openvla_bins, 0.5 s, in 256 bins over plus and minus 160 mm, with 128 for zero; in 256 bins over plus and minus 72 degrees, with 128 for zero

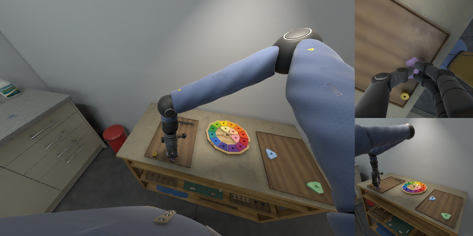R -35 208 720, 0 71 70, 17 69 -70, 0, tips 0 -11 176, 15 10 178, -15 9 178. Base. Camera 709, 0 -71 -70

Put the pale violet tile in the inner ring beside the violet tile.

155 96 107 128 123 123 0 128 128 128 128 128 128 128 128 128 128 128 128
